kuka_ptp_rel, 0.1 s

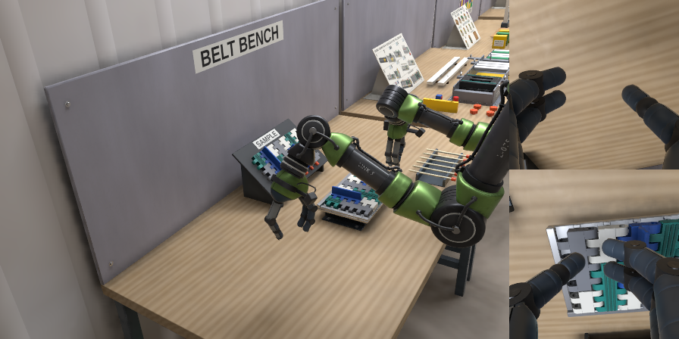R joints -5 5 105 -42 -109 -99, 486 -252 949, 0 1 -100, 1 100 1, 15, tips 0 -17 146, 12 16 147, -12 16 147. L joints 7 11 111 -33 -96 -134, 528 338 1021, 0 0 -100, 43 90 0, 50, tips 0 34 146, 12 -33 147, -12 -33 147. Torso joints 719. Base. Camera 36 1111 1641, 54 -71 -45, -82 -57 -8

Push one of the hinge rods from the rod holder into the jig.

R: PTP_REL {A1 3.09, A2 -2.30, A3 1.65, A4 0.41, A5 2.46, A6 -1.84}
L: PTP_REL {A1 0.00, A2 0.03, A3 -0.05, A4 0.00, A5 0.01, A6 0.01}
L: GRIP(50.1)
